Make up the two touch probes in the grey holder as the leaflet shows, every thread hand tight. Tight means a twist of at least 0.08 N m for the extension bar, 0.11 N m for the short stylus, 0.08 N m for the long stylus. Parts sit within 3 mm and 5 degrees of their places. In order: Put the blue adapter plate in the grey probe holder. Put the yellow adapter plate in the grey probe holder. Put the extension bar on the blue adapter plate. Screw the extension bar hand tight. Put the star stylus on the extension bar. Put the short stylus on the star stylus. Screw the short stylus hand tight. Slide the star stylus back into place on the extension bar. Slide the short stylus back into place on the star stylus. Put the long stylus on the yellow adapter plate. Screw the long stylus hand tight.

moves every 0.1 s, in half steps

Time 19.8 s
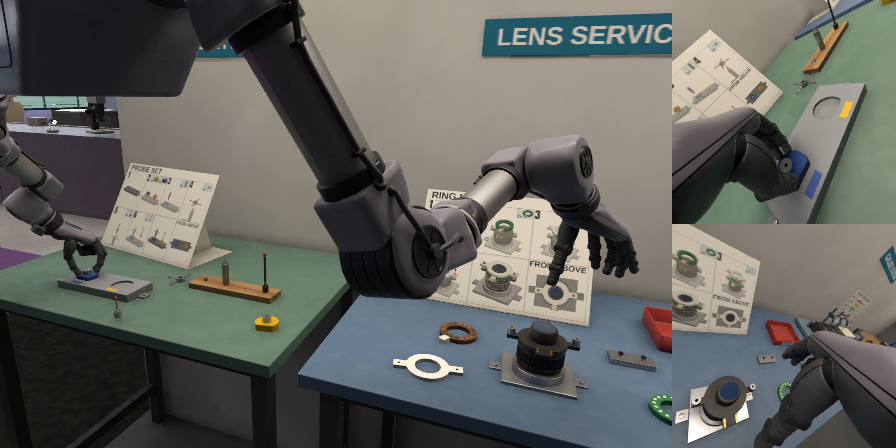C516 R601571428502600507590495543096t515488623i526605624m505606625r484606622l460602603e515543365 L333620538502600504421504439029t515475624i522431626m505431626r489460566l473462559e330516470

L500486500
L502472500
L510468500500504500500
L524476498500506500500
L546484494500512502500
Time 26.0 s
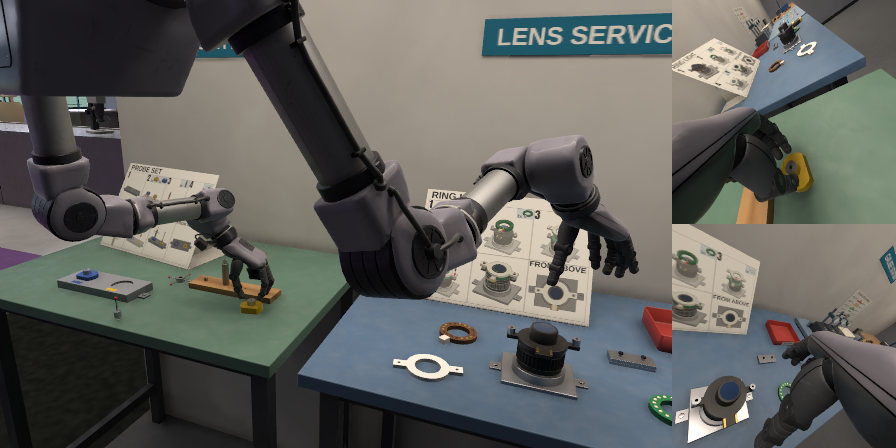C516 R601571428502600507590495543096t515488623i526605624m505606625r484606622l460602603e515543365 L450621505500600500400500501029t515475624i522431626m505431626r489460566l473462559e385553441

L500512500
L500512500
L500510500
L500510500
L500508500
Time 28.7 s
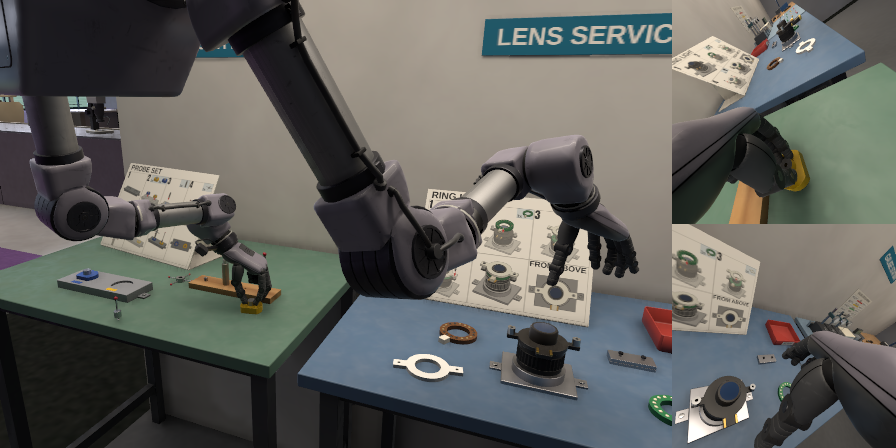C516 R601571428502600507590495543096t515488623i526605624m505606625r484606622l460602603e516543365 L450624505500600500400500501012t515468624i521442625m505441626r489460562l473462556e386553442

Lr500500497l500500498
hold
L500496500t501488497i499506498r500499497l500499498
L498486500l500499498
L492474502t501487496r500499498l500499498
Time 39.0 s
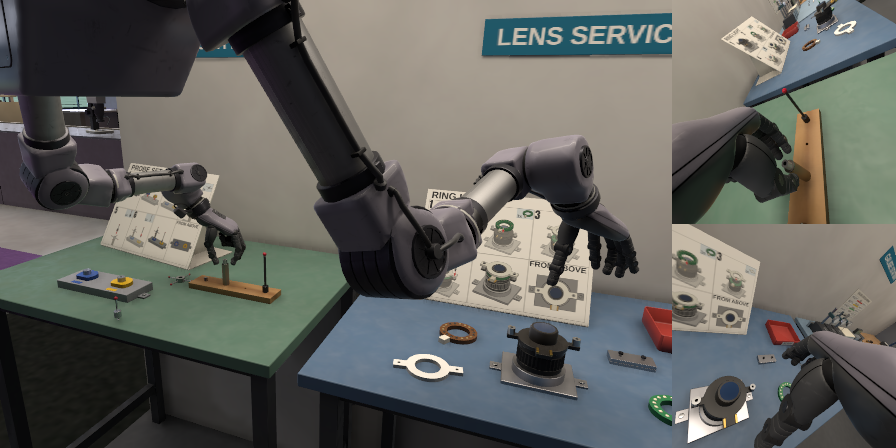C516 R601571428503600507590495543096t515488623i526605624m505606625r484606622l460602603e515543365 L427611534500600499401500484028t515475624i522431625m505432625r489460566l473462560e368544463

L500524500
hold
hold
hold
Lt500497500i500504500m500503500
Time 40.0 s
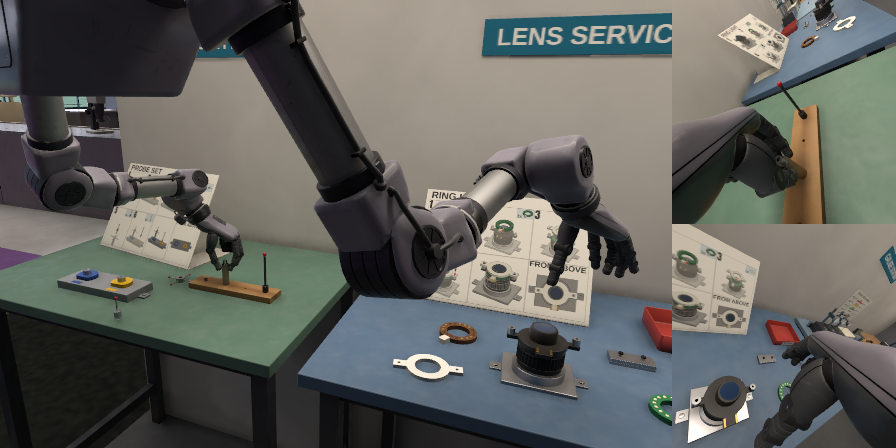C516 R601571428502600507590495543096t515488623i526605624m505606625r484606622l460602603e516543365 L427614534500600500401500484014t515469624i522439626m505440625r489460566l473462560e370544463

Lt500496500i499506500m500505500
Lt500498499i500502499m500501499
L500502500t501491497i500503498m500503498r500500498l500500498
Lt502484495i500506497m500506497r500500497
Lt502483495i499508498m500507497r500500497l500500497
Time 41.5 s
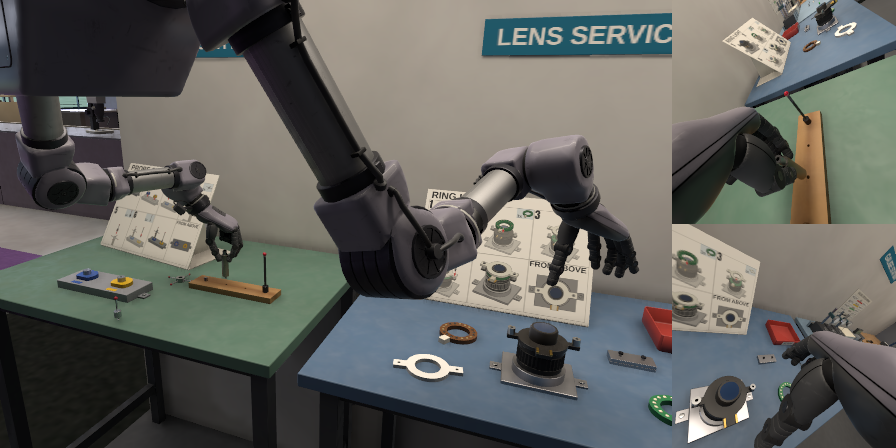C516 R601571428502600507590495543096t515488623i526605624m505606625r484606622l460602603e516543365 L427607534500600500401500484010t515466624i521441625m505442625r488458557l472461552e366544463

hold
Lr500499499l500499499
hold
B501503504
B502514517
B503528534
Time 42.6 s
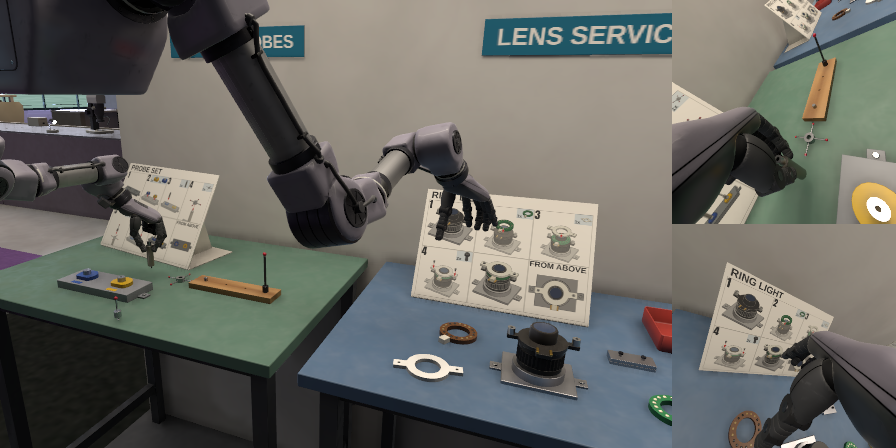C516 R561572493500600507576495565096t515488623i526605624m505606625r484606622l460602603e497543406 L366607550500600500409500459010t515466624i521441625m505442625r488457556l472460551e329544465

B505540548
B503527533
B500512515
hold
hold
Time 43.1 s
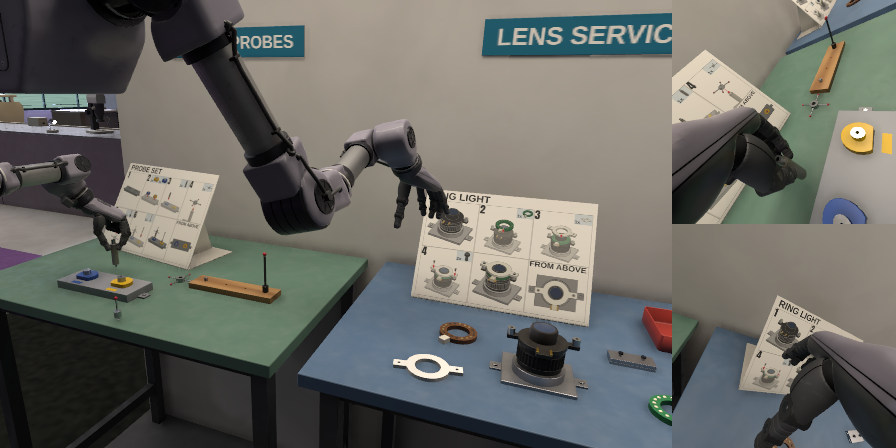C516 R545572510500600507571495570096t515488623i526605624m505606625r484606622l460602603e486543422 L346607551500600500412500452010t515466624i521441625m505442625r488457556l472460551e313544464

hold
hold
hold
hold
hold
L498496498500492500500
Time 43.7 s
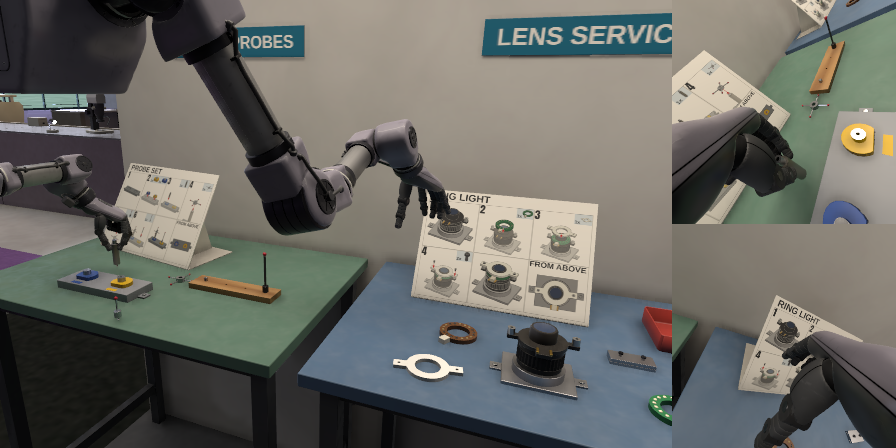C516 R546571509500600507571495570096t515488623i526605624m505606625r484606622l460602603e486543421 L347607551500600500412500452010t515466624i521441625m505442625r488457556l472460551e313544464

L496492496500482500500
L492490494500470500500
L492490492500460500500
L490492490500450500500
L488492488500440500500
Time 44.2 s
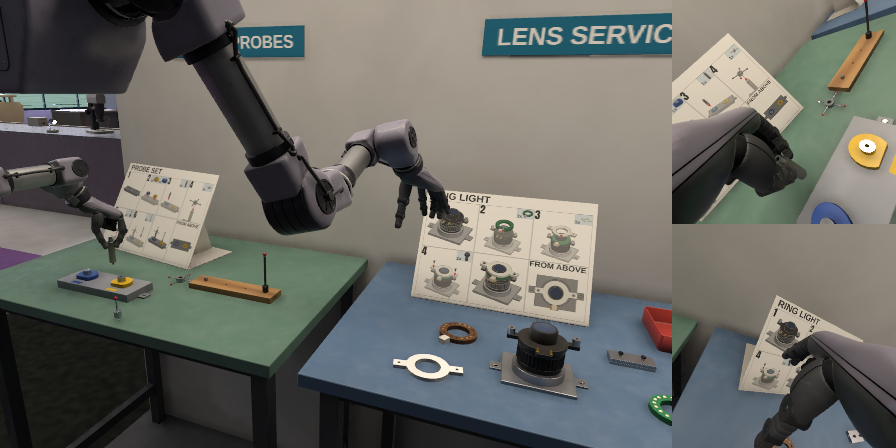C516 R546571509500600507571495570096t515488623i526605624m505606625r484606622l460602603e486543421 L345605550500600499427500432010t515466624i521441625m505442625r488457556l472460551e311545455

L486490486500436500500
L486492486502434500500
L486494488502434502500
L486494488500432502500
L486492488500434502500
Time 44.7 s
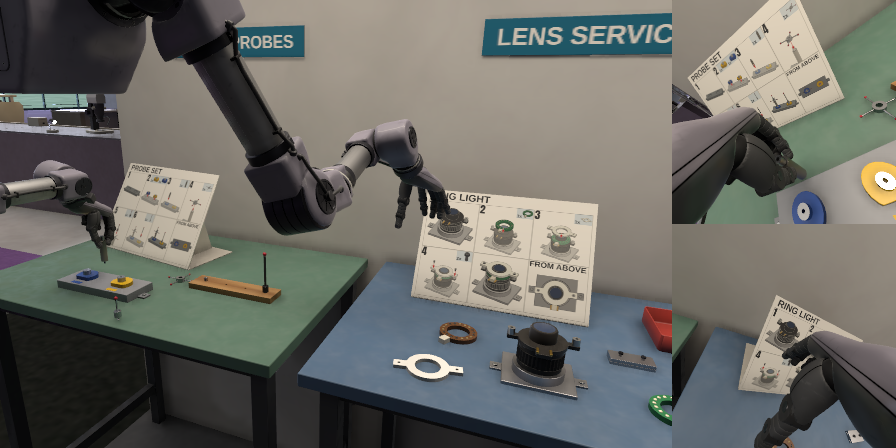C516 R546571509500600507571495570096t515488623i526605624m505606625r484606622l460602603e486543421 L341603546501600500483500401010t515466624i521441625m505442625r488457556l472460551e317549443

L486494488500432502500
L486496486500432502500
L486496486500432500500
L486496488500434502500
L486496488500434502500
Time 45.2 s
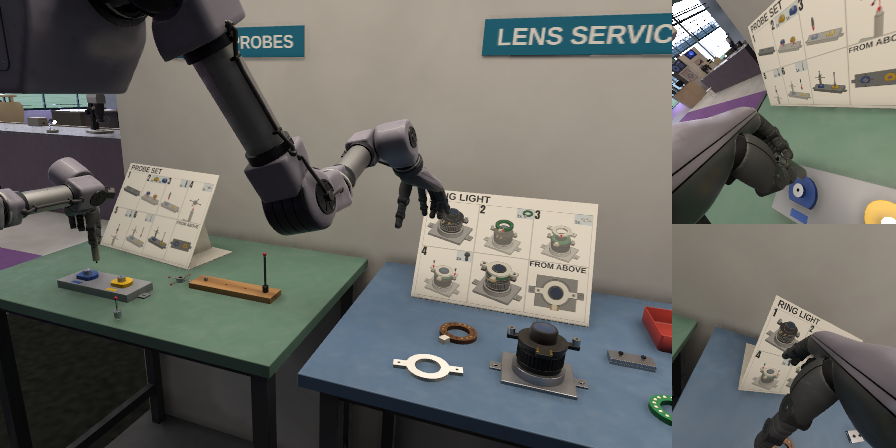C516 R546571509500600507571495570096t515488623i526605624m505606625r484606622l460602603e486543421 L338602543501600501537500407010t515466624i521441625m505442625r488457556l472460551e329552440

L486498488498432502500
L486498486498432500500
L486498488498436502500
L488500488498442502500
L490502492498452502500t500485495m500507497
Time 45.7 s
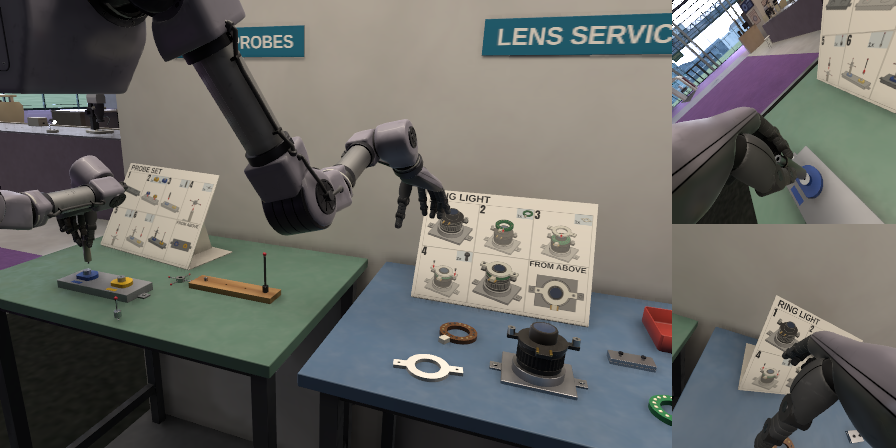C516 R546571509500600507571495570096t515488623i526605624m505606625r484606622l460602603e486543421 L334601540501600501582500443010t515466624i521441625m505442625r488457556l472460551e338553445

L492506494498462500500
L496510496498478500500
L498514498500490500500
L500510498500496502500
hold
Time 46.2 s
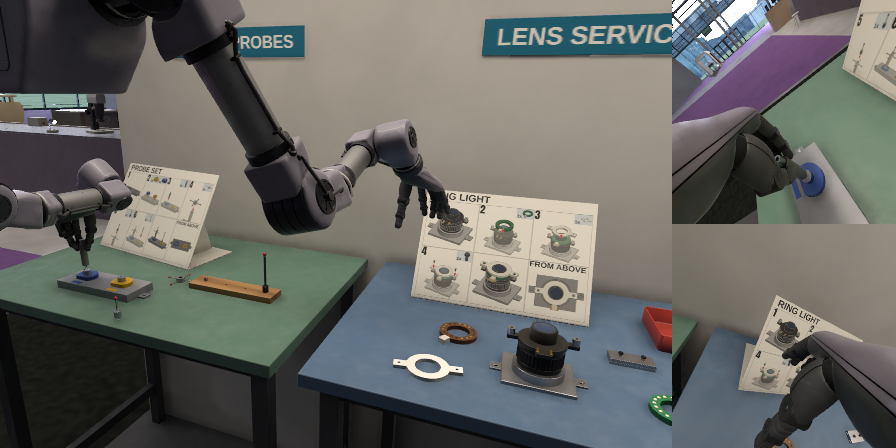C516 R546572509500600507571495570096t515488623i526605624m505606625r484606622l460602603e486543421 L332603538500600501594500465010t514466624i521441625m505441625r488457556l472460551e341553448

L500500500498500500500
hold
hold
Lt502485495
L500502502
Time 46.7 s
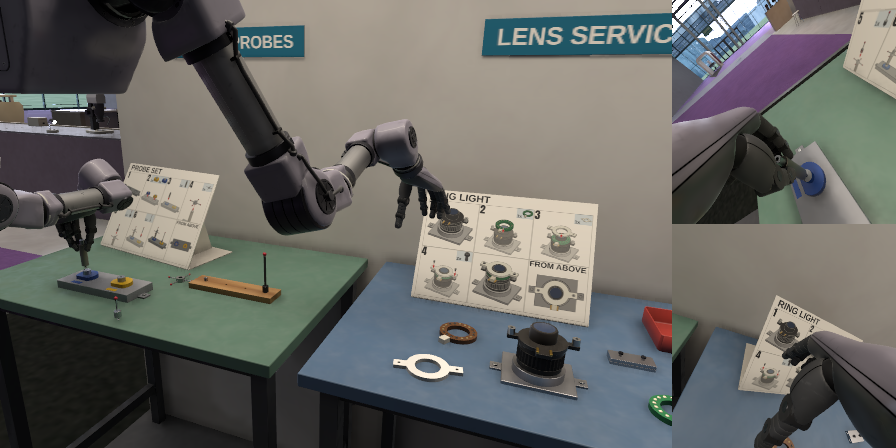C516 R546571509500600507571495570096t515488623i526605624m505606625r484606622l460602603e486543421 L332603538500600500594500465010t514466624i521441625m505441625r488457556l472460551e341553449

L500504504
L500506504
L500506502
L500504500
L502504500
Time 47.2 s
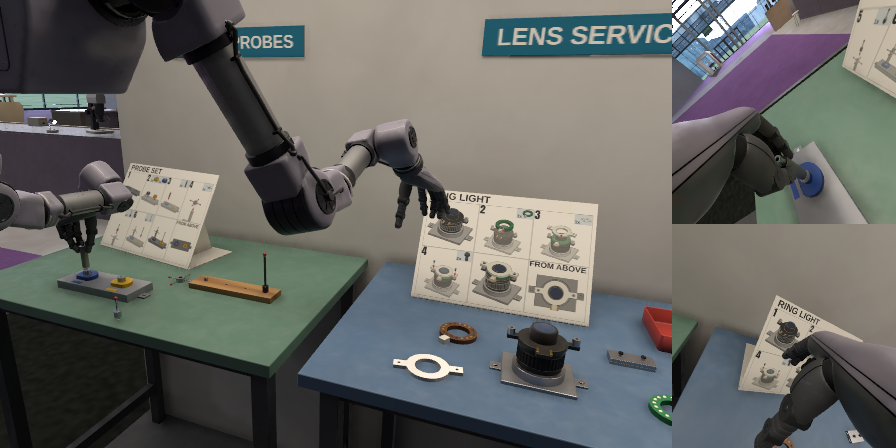C516 R546571509500600507571495570096t515488623i526605624m505606625r484606622l460602603e486543421 L332605539500600500594500465010t514466624i521441625m505441625r488457556l472460551e341553449

L502504500
L500504500
L498504500
L500506500
L500506500
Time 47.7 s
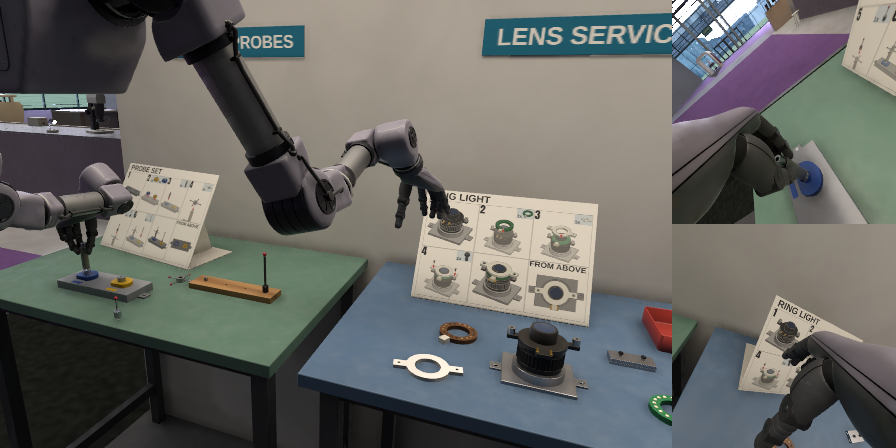C516 R546571509500600507571495570096t515488623i526605624m505606625r484606622l460602603e486543421 L332606539500600500594500465010t514466624i521442625m505441625r488457556l472460551e341553449

L500500500
hold
hold
Lt503485495
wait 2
L502500500500514500500
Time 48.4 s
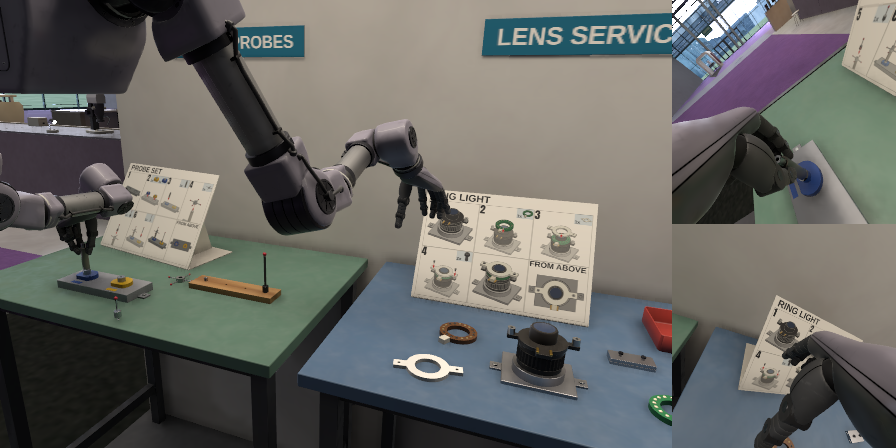C516 R546571509500600507571495570096t515488623i526605624m505606625r484606622l460602603e486543421 L333606539500600500593500464010t515467624i521442625m505441625r488457556l472460551e341553449

L502500500500532500500
L500500498500560500500
L500500498500584498500
L500500498500594498500
L500500498502602498500
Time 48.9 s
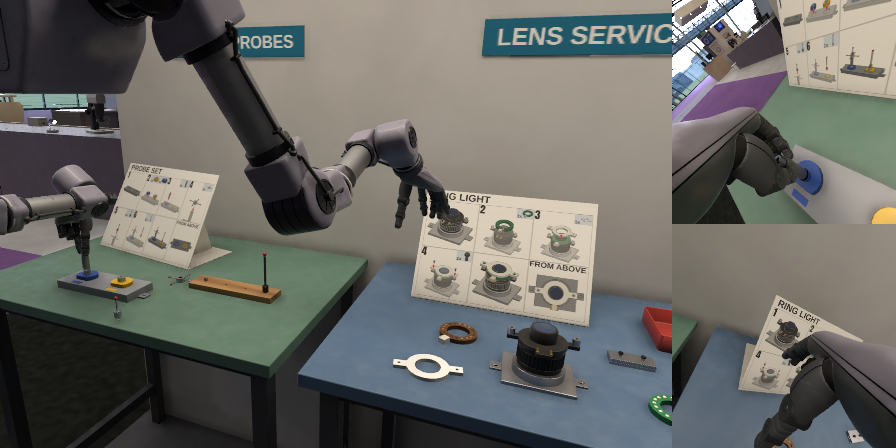C516 R546572509500600507571495570096t515488623i526605624m505606625r484606622l460602603e486543421 L333606539500600499559499420010t516467624i521442625m505442625r488457556l472460551e330552439

L500500498502602498500
L500500498502602498500
L500500500500604498500
L498500500500604498500
L498500500500602498500
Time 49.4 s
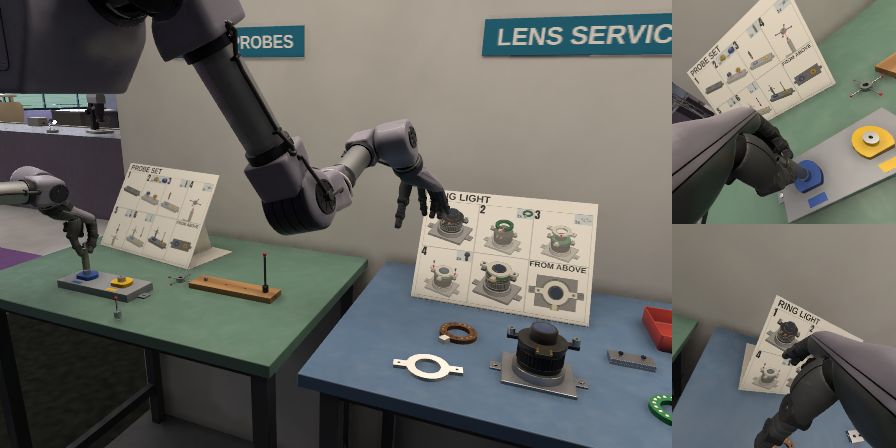C516 R546572509500600507571495570096t515488623i526605624m505606625r484606622l460602603e486543421 L333606538500600500462499407010t516467624i521442625m505442625r488457556l472460551e305544438

L498500498500604498500
L498500500500602498500
L498500500498602498500t500485495m500506498
L498498500498606498500
L498498500498604498500
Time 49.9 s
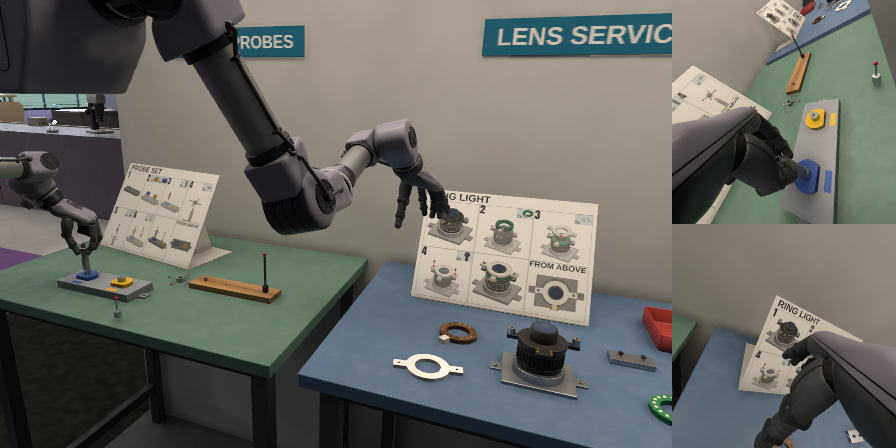C516 R546571509500600507571495570096t515488623i526605624m505606625r484606622l460602603e486543421 L332606538499600500403499475010t516466624i521441625m505442625r488457556l472460551e295535456

L500500500498600498500
L500500502498592498500
L500498502498572500500
L500498500498546500500t500489497i500507498m500505498
L500500498498508502500t500496499i500502499m500502499
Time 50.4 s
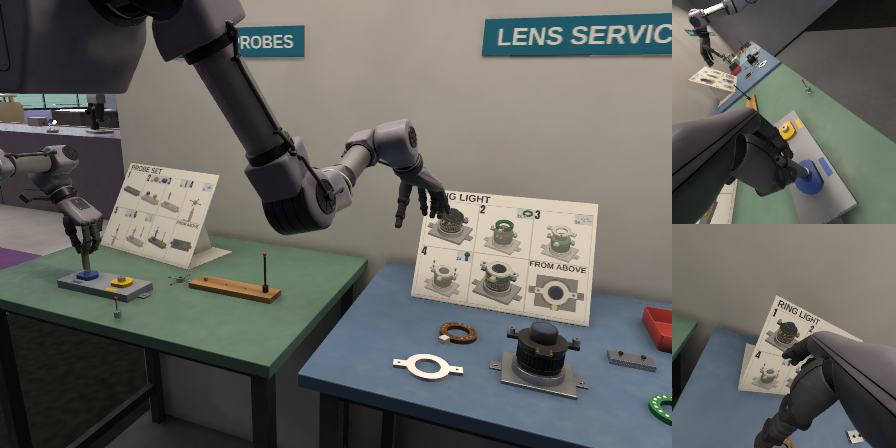C516 R546571509500600507571495570096t515488623i526605624m505606625r484606622l460602603e486543421 L332606538501600501406500535010t516467624i521441625m505442625r488457556l472460551e307537473

L500500500498474502500t500501500i500499500m500499500
L498500500498438500500
L500500500500408500500i500499500m500499500
L500502498500392500500t500501500i500499500
L502502498502386500500t500503500i500497500m500497500
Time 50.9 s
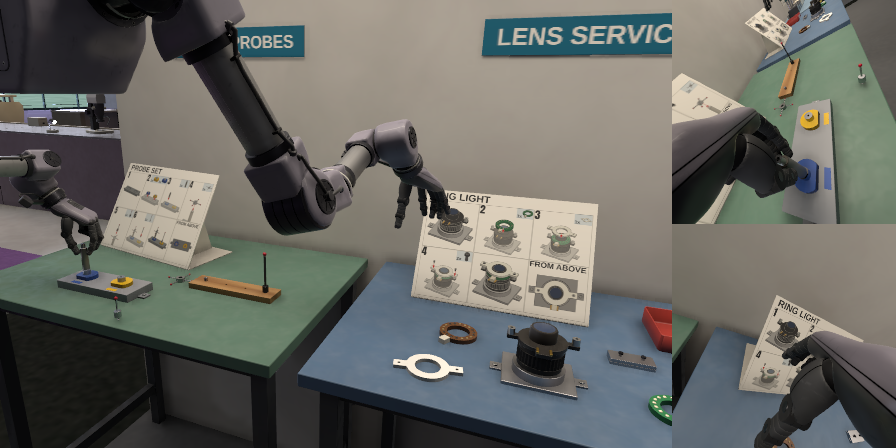C516 R546572509500600507571495570096t515488623i526605624m505606625r484606622l460602603e486543421 L332606538499600499403499477014t516469624i522439626m505440626r488457556l472460551e296535460

L502500500502384500500t500505500i501493500m500493500r500501503l500501502
L504498498504384498500r500502506l501502505
L504498500504388498500t500502500i500497500r500503507l501502506
L504500502502388500500m500499500r500501505l500502505
L504500502502386502500r500500504l500501504
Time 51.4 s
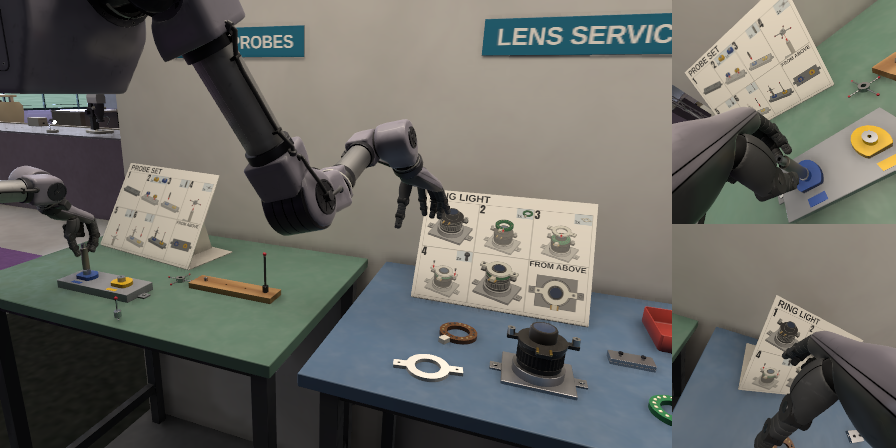C516 R546572509500600508571495570096t515488623i526605624m505606625r484606622l460602603e486543421 L333606538501600499480499402025t516473624i522433626m505433626r489460564l473463557e304543439

L504500502502384502500
L502500502502382504500r500500502
L500500504500382504500i500502500m500502500
L502500502500386504500t499496500i500505500m500505500
L500500502500392504500i499506500m500506500
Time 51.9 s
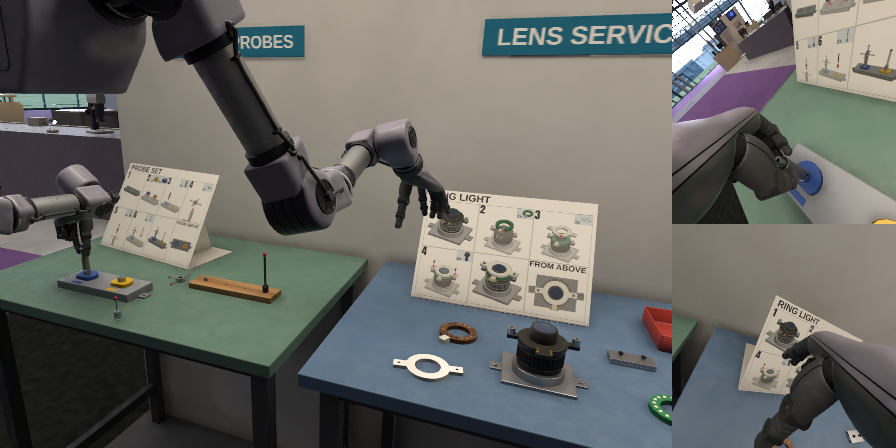C516 R546571509500600507571495570096t515488623i526605624m505606625r484606622l460602603e486543421 L333606539501600500574499433020t515471624i522436626m505436626r489460566l473463559e332552440

L500500500500414502500t500496501i499506500m500506500
L500498500500442502500t500496501i499506500m500506500
L500500500498468502500t500496500i499506500m500506500
L502500500t500499499i499506499m500501499
Lt501492498i500503499m500504498
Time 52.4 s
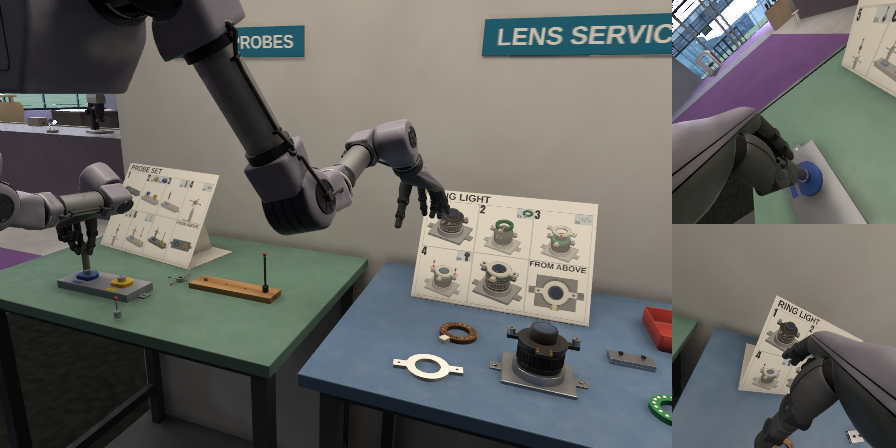C516 R546571509500600507571495570096t515488623i526605624m505606625r484606622l460602603e486543421 L333606539500600500594500465012t514470625i521443626m505441626r489460566l473463559e341553449

Lt502485496i500505498m500506497r500500497l500499498
Lt502484495l500500497
L500500500500512500500t502486496i499506498m500507497r500500497
L500500500500528500500i499507497r500500497l500500498
L500500498500552500500l500500498
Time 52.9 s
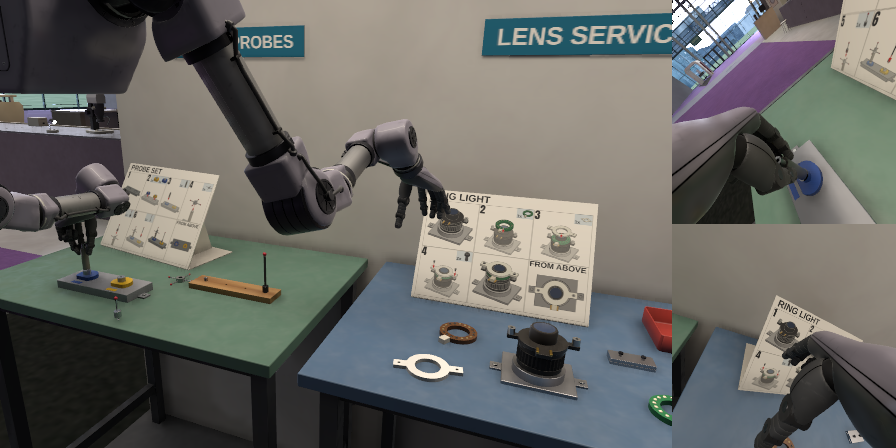C516 R546571509500600507571495570096t515488623i526605624m505606625r484606622l460602603e486543421 L333606539500600500590500456010t515467625i521442626m505441626r489460562l473462556e340553447

L500500500500578500500t501486496r500500497l500500498
L500500498500594500500t500485495i499508497m500508496r500499497l500499498
L500500498500602500500t500483494m500509496l500499498
L500500498502604498500t500482494i499509497r500499497l500499498
L498500498502602498500r500499498l500499498
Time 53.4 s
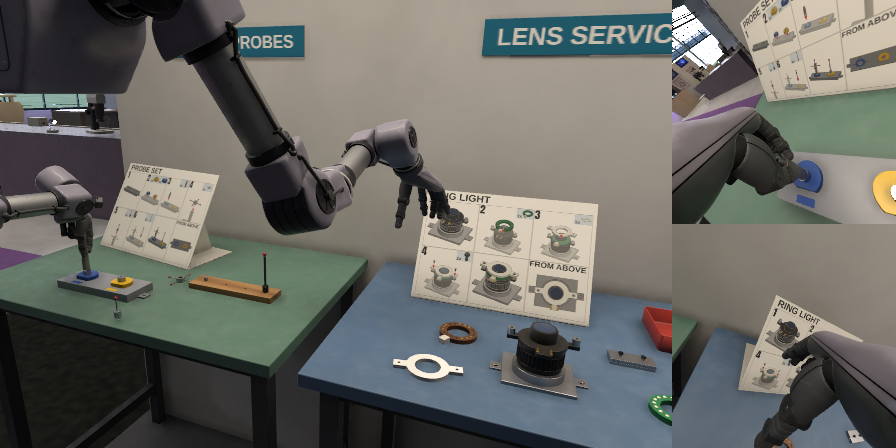C516 R546571509500600507571495570096t515488623i526605624m505606625r484606622l460602603e486543421 L333606539500600500521500402009t515467624i521443625m505442626r488459557l473461552e322550436

L498500498500602498500
L498500498500602498500r500499499l500499499
L498500498500604498500
L496500500500604498500
L496500500498604498500
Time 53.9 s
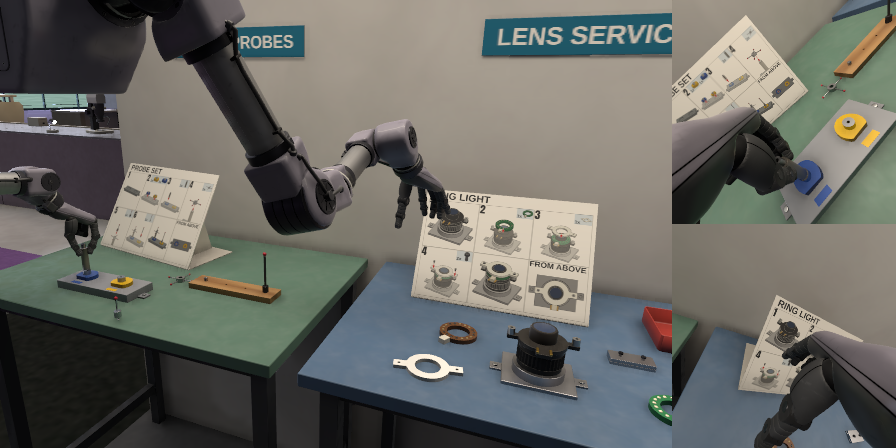C516 R546572509500600507571495570096t515488623i526605624m505606625r484606622l460602603e486543421 L333606538499600500442500419009t515467624i521443625m505442625r488457556l472460551e298539443

L496500500498604498500
L498500500498604498500
L498500500498604498500
L498500502498602498500
L498500502498598498500
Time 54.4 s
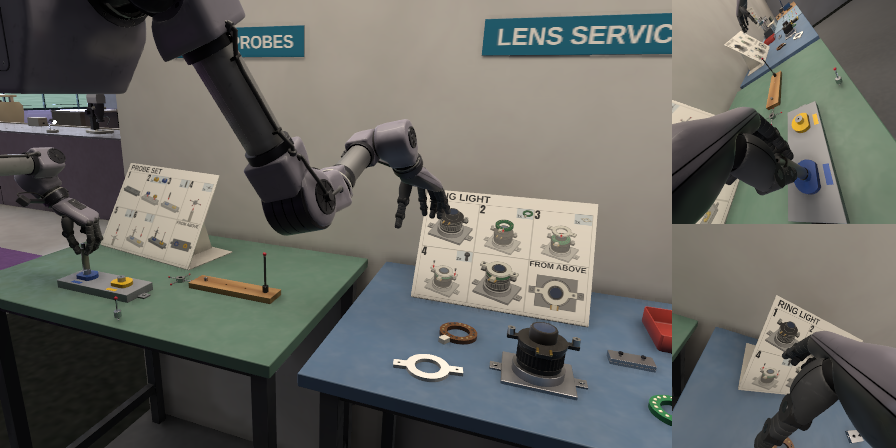C516 R546572509500600507571495570096t515488623i526605624m505606625r484606622l460602603e486543421 L332606538500600501400500507009t515467624i521443625m505442626r488457556l472460551e299536464

L500500500498576500500
L500500500498552500500t500485495i499508497m500508496
L500500500498516500500t500494499i500503499m500503499
L500500502498482500500t500501500i500499500m500499500
L498502498498444502500
